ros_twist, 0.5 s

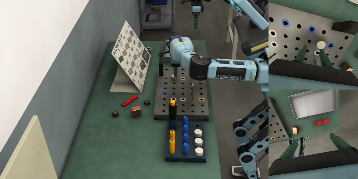R 389 -404 236, 0 1 -100, -1 -100 -1, 110. L 510 -32 104, 0 -1 -100, -1 -100 1, 44. Base. Camera 492 1579 1165, 13 -80 -59, -99 -11 -7

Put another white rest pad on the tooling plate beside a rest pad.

right_twist: {linear: {x: 0.000, y: 0.000, z: 0.000}, angular: {x: 0.00, y: 0.00, z: 0.00}}
right_gripper: {position: 0.110}
left_twist: {linear: {x: -0.060, y: 0.232, z: 0.011}, angular: {x: 0.01, y: 0.00, z: 0.00}}
left_gripper: {position: 0.051}
cmd_vel: {linear: {x: 0.000, y: 0.000}, angular: {z: 0.000}}
